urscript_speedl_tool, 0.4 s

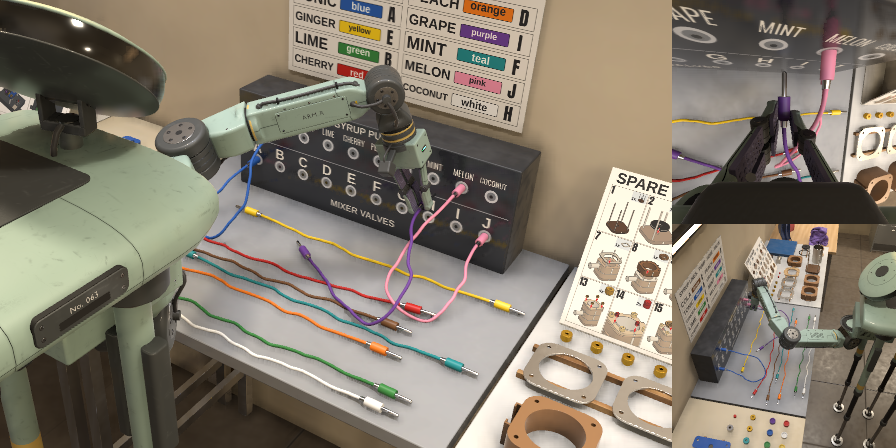R 197 765 1342, 36 93 6, 82 -28 -51, 14. Base. Camera 923, 2 52 85, 100 -4 0

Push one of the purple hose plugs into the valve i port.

speedl(in_tool([-0.015, 0.025, 0.132, -0.61, 0.00, -0.15]), a=5)
rq_move(255)
set_base([0.000, 0.000, 0.000])
